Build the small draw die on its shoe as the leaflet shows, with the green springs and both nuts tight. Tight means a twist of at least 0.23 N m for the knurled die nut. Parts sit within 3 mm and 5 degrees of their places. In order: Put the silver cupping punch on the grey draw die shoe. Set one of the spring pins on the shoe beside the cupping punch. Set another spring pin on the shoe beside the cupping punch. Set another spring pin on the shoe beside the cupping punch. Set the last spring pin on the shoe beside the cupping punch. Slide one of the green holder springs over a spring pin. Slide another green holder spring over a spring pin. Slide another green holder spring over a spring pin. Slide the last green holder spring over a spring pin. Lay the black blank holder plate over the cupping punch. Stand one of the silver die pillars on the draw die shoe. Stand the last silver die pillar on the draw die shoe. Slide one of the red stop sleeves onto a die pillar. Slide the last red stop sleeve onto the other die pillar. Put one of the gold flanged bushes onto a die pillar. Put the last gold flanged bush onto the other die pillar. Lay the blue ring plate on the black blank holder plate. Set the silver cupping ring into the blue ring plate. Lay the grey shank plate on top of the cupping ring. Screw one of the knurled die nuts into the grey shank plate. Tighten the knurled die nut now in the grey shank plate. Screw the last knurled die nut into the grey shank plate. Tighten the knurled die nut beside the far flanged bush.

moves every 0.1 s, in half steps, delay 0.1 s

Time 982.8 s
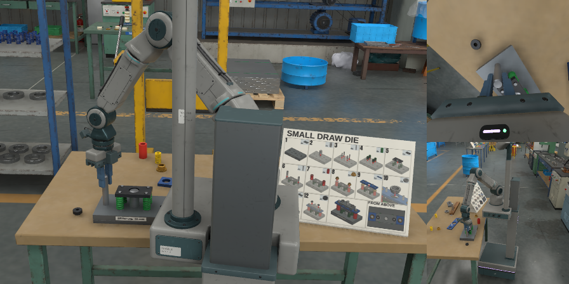C522 R415678591501600500552500585019e466551573

hold
R500502500500498500500
hold
hold
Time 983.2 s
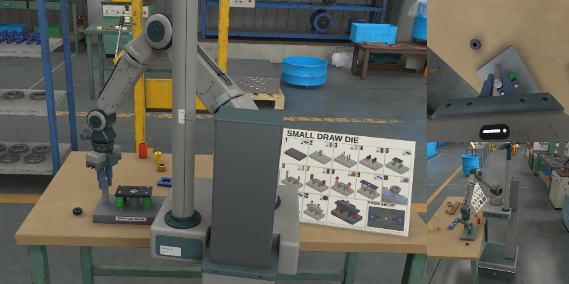C522 R415678591501600500552499586019e466552573

R500502500500500500514
R500502500500500500513
hold
hold
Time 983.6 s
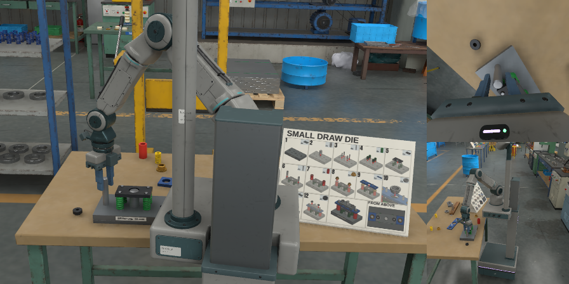C522 R415679591501600500552499586032e466552573

hold
hold
R498480500
R498456500
R504436502500502500500
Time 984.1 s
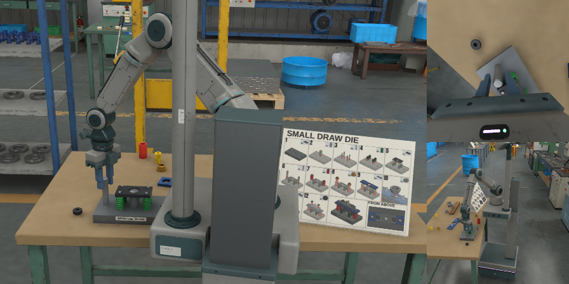C522 R415674591501600500551499586032e467549572

R512430503500504500500
R525438512500508500500
R540454520500512500500
R566468536500518500500
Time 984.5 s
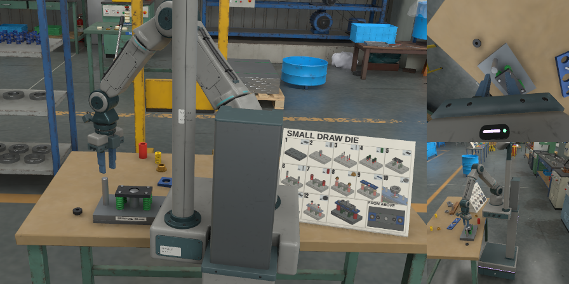C522 R420662593501600500556499583032e476541569

R589478548500522500504
R606488554500524500500
R612498556500526500500
R614502558500526500500
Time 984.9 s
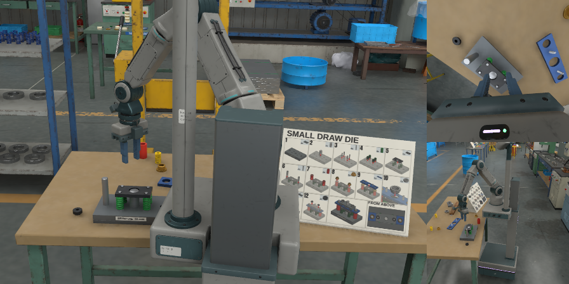C522 R437659602500600501568499574036e485536570

R614502562500528500500
R614498562500528498500
R616496561500526498500
R620496561500526500500
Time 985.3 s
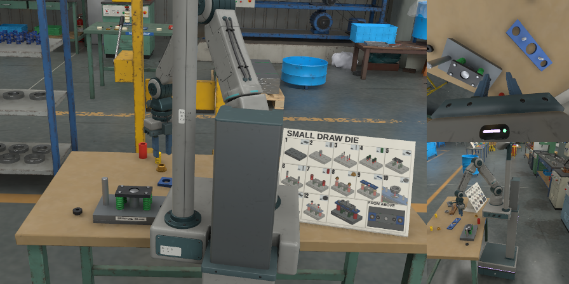C522 R461659615501600500581499558036e496533574

R622496563500528500500
R623498565500528500500
R618500563500526500500
R618502563500526500500
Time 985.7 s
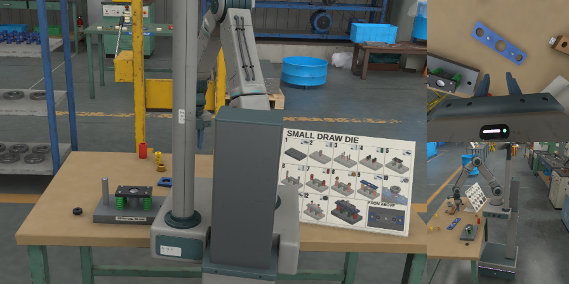C522 R489658631500600500592500539036e511533579

R618502561500528500500
R618500561500528498500
R618498563500526498500
R616498563500526500500
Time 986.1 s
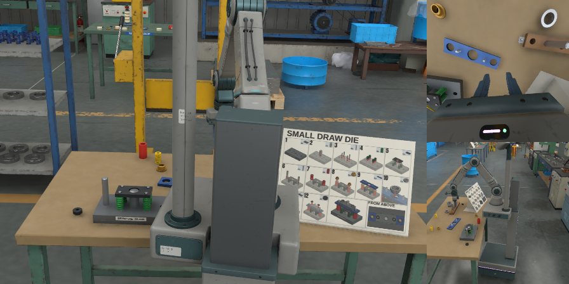C522 R514658644501600499598500520036e521537586

R616498563500528500500
R610498558500526500500
R603500551502524500500
R593508546502520498500
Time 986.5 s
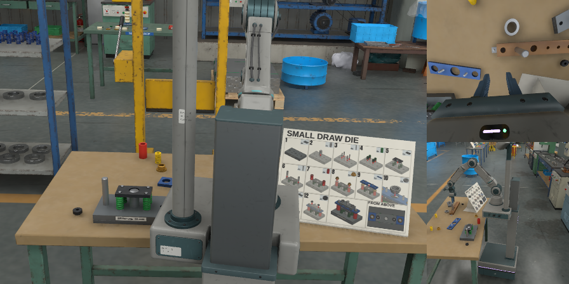C522 R537658656500600499600500501036e532542592

R578516543500518498500
R555526533500514500500
R538530521502510500500
R519526510502506500500
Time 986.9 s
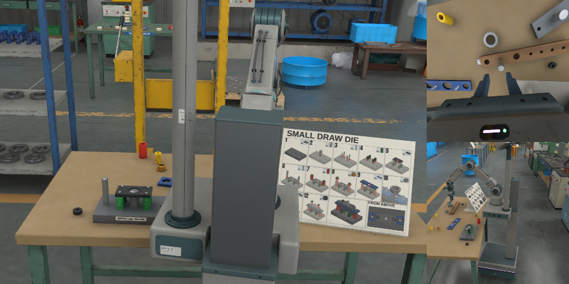C522 R550663664500600499600500490036e537550598

R506518503
R500510502
hold
hold
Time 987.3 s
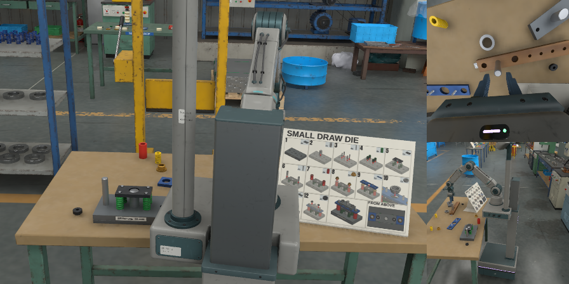C522 R551666664500600500599500489036e538551599

R500512496
R499524494
R500534496
R500538500
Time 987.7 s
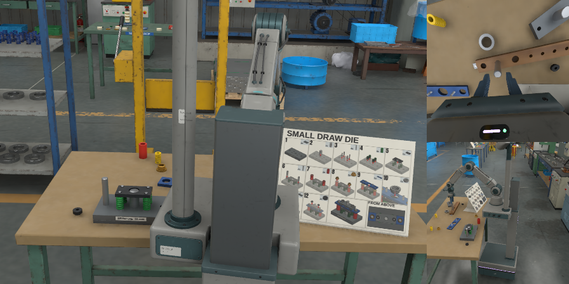C522 R551669663500600500599500489036e538552600

R500538500
R500534500
R500528500
R500520500
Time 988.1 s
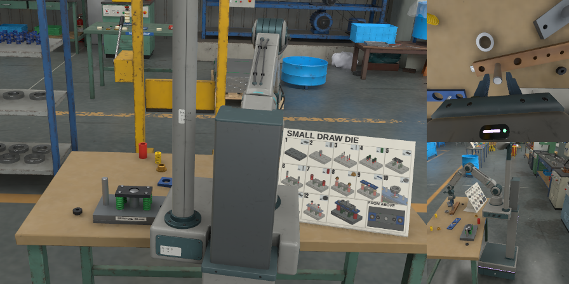C522 R551677664500600500599500489036e539557604

R500514498
R500508500
hold
R498500500
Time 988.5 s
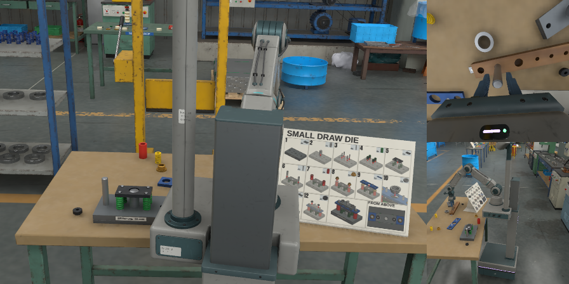C522 R551679664500600500599500489036e539559604

R498500498500500500464
hold
hold
hold
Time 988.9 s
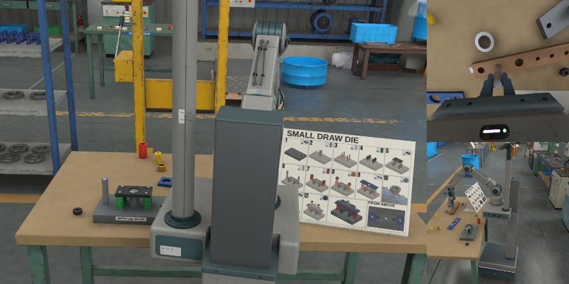C522 R551679663500600500599500489019e539558604

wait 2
R502492502
R502482502
R502466502
R500458502
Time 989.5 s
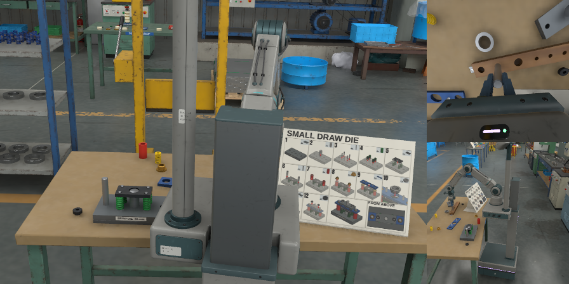C522 R551676664500600500599500489019e539557603

R502462502
R502472502
R500486500
hold
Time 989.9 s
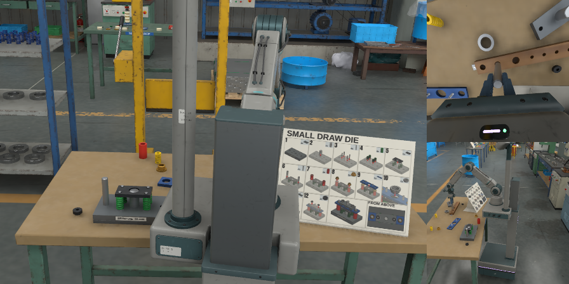C522 R551670664500600500599500489019e538554601

hold
hold
R489486485500496500500
R471478471500492500500
R446478455500486500500
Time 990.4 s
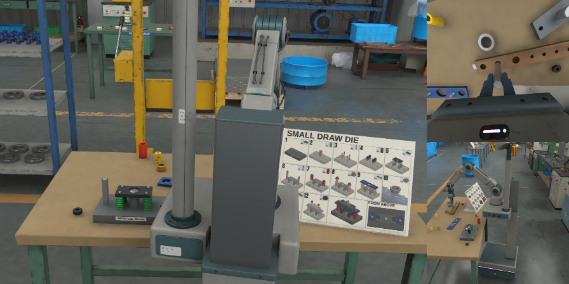C522 R551670663500600500600500490019e538553600

R428486444500480500500
R418494439498476500500
R416498436498476500500
R413502434500476500500
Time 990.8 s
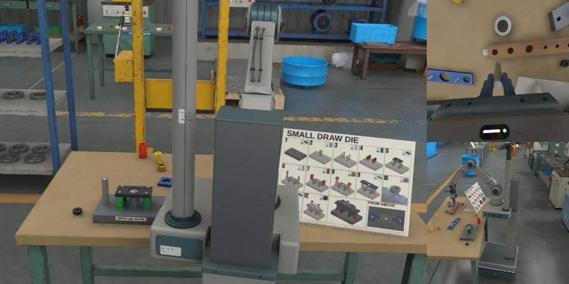C522 R535667650500600500600500506019e530543592

R415500434500476500500
R417498431500476500500
R421496431500476500500
R421494431498476500500
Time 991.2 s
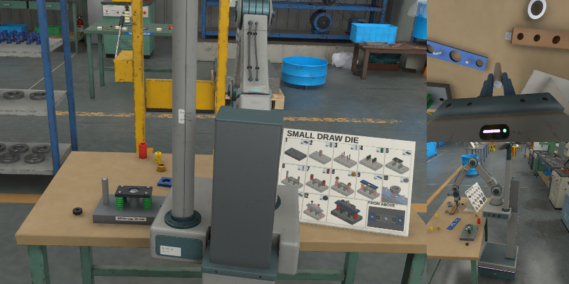C522 R519667638501600500598499521019e524538587

R419494431498476500500
R419500431500478500500
R417502431500478500500
R415502432498478500500
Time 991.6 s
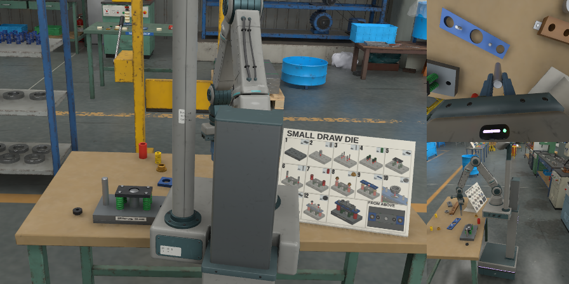C522 R500667621501600500592499539019e513533580

R413498432498478502500
R411494428500478502500
R413492428500478500500
R415490432500480500500
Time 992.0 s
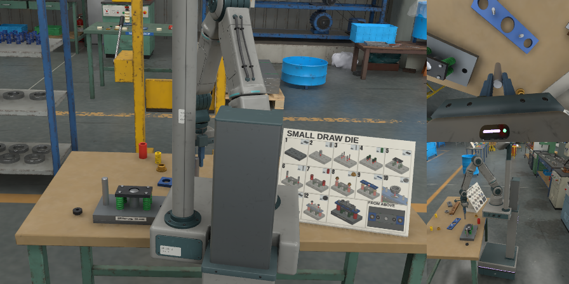C522 R482667606500600500584500554019e503531573

R420488439500480500500
R429494446498482500500
R439500453498484500500
R455514468500488500500
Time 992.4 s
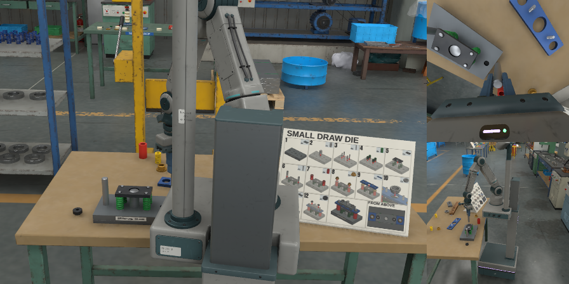C522 R468665595501600500577499564019e497530568

R472524479500492502500
R489526489500496502500
R498516498500498500500
R500506500
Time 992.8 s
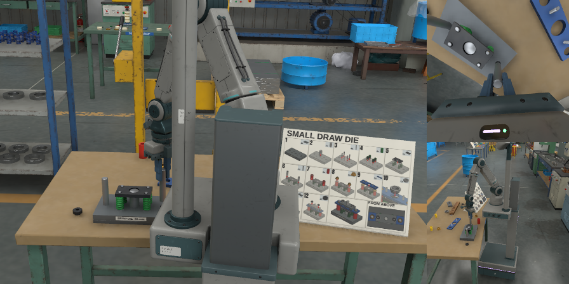C522 R461670590500600500572500569019e490533569

R500500500
hold
hold
R500504500
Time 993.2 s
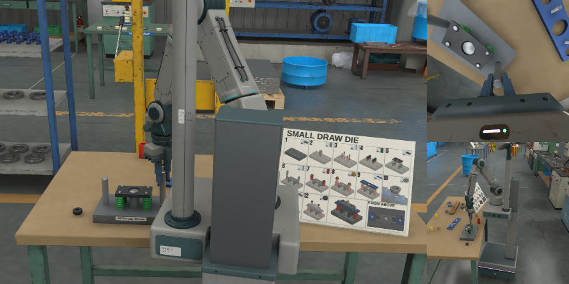C522 R461671590501600500572500569019e490533569

R500512498
R500514498
R502510500
R500508500
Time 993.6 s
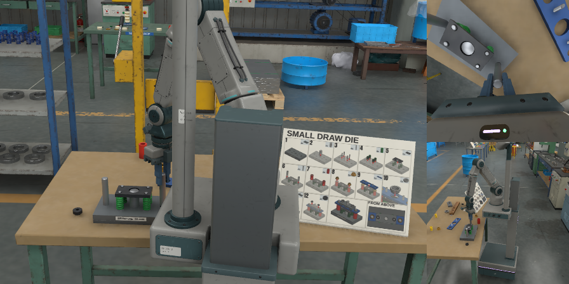C522 R461673590501600500572500569019e488535570

R500512500
R500516500
R500518500
R500514500
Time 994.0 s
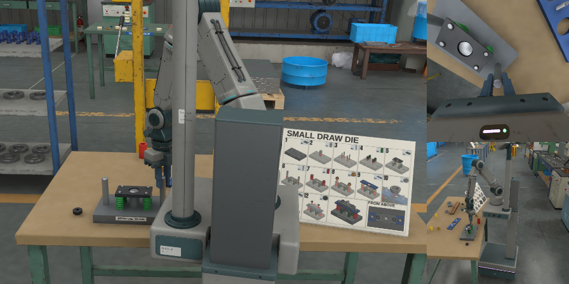C522 R461677590501600500572500569019e485537572

R500510500
hold
hold
R500502500500500502514
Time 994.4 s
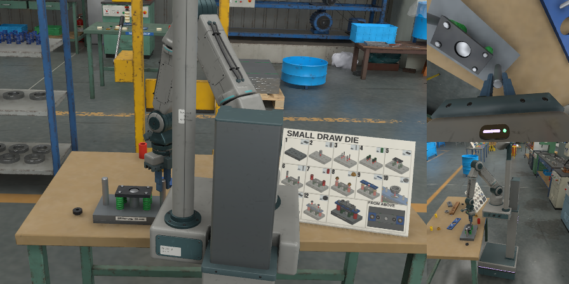C522 R461678590501600500572500569019e484538573

R500502500500500502513
hold
hold
hold
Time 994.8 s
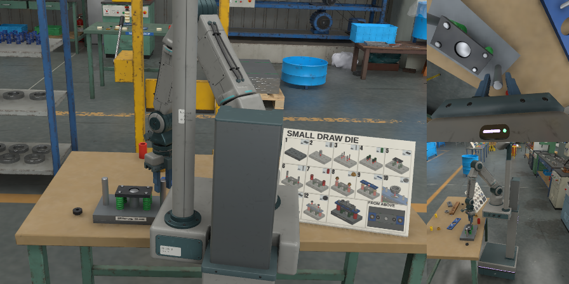C522 R461679590500600500572500569033e485538573

hold
hold
hold
hold
R500476500
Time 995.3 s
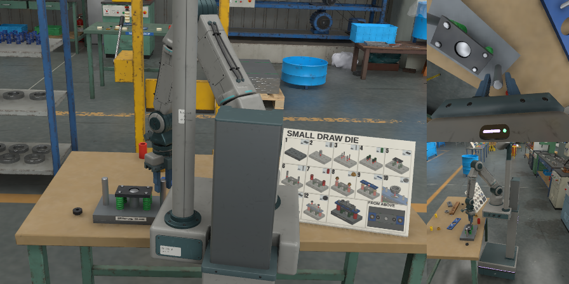C522 R461679590500600500572500569032e485538573

R500454498
R506442495500500498500
R512446495498500496500
R523466488493500493500
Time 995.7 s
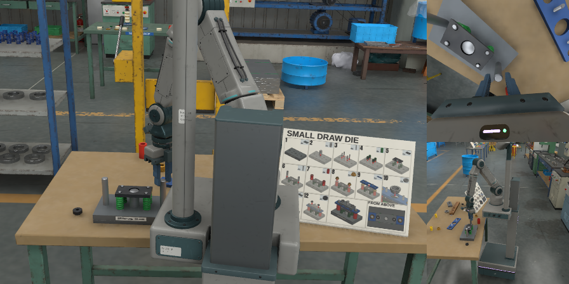C522 R461671589500600500572500569032e490533569

R538492478487500489500
R557514465480500482500
R570524453476502478520
R574530453474508476500
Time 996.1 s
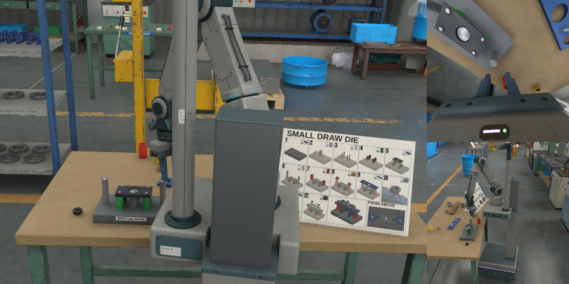C522 R471668584511599489572500569032e493532569

R572530455474514476500
R561526462476518480500
R551522467478518484500
R542518474483514488500
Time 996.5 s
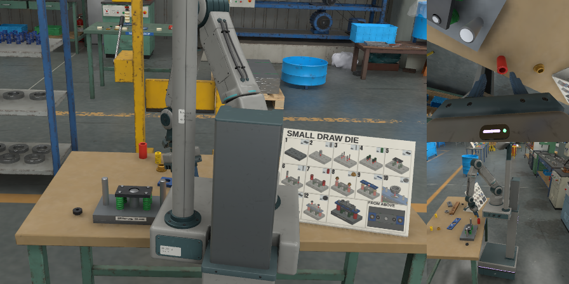C522 R484674575523592470579500561052e492538578

R530518481487510491500
R517518488493506495500
R508516495
hold
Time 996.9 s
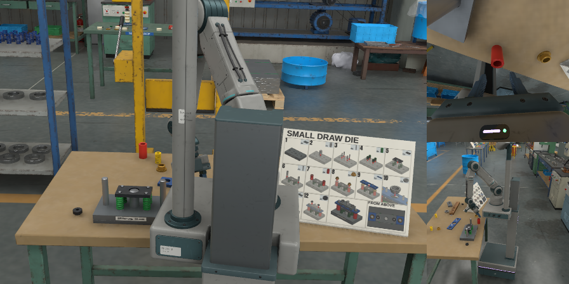C522 R490678572526588461583500556052e492542583

R500502500500500500500
hold
hold
R500512500
R500524500
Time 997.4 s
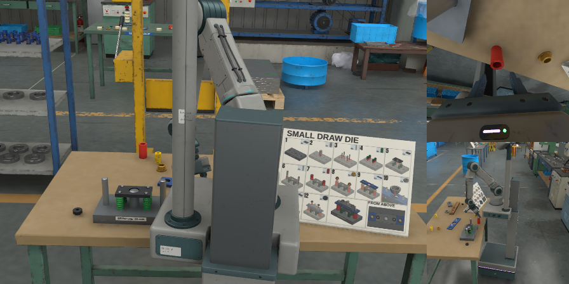C522 R490679572526588461583500556052e491543584

R498534500
R496536502
R498536502
R500532502
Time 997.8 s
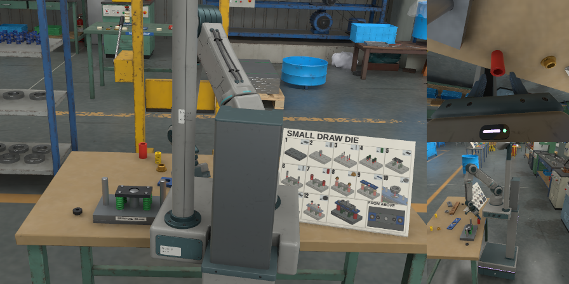C522 R489685572526588461583500556052e488548588

R500526502
R500518500
R500512498
R502508498
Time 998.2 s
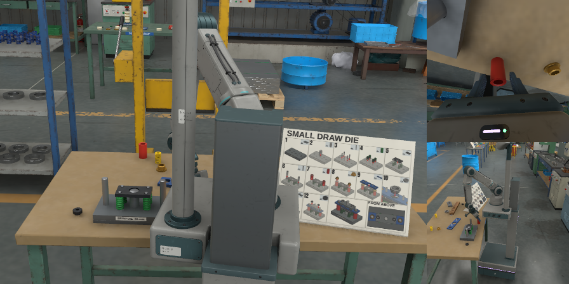C522 R489691572526588461583500556052e485553592

hold
hold
R500500500500500500460
R500500500500500500460
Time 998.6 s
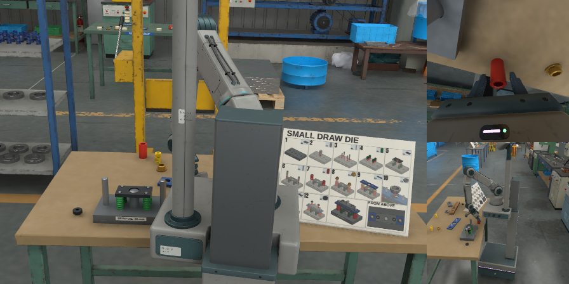C522 R490692572526588461583500556052e485554592

R500500500500500500460
R500500500500500500490
R500500500498500500490
R500500500500500500490
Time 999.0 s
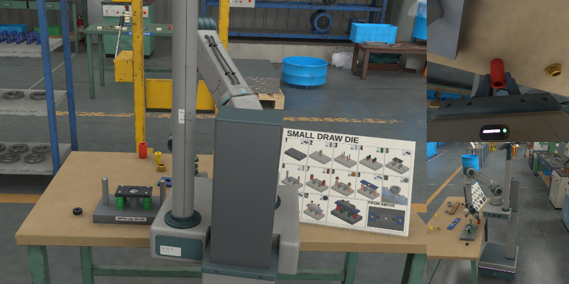C522 R490692572526588461583500556033e485554592

hold
hold
hold
hold
hold
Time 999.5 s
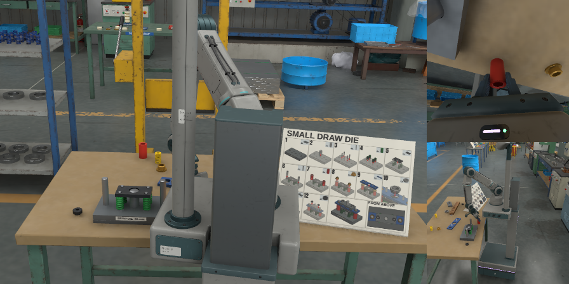C522 R490692572526588461583500556033e485554592

R500492500
R500482500
R502466500
R502456500
R500462502
